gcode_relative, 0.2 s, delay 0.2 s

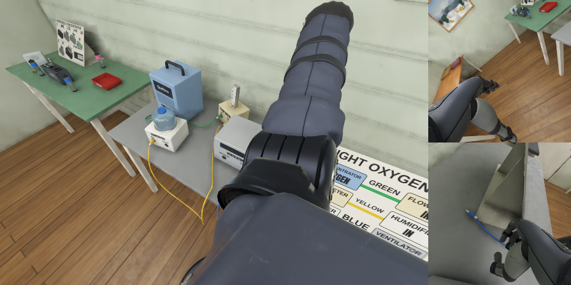R 49 -557 82, 17 -26 -95, -96 18 -22, 12, tips 17 28 106, 18 66 107, 6 43 74, -10 40 66, -21 39 59. L 430 218 449, 0 0 -100, -100 0 0, 96, tips 15 12 123, 21 -106 124, 4 -106 125, -13 -107 122, -28 -104 102. Base. Head -58 50. Camera 91 -65 721, 34 -55 -77, -85 -53 0

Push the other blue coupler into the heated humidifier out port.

T1 G91 G1 X-16.3 Y-20.1 Z-6.6 A0.1 B2.3 C-2.4 S12.3
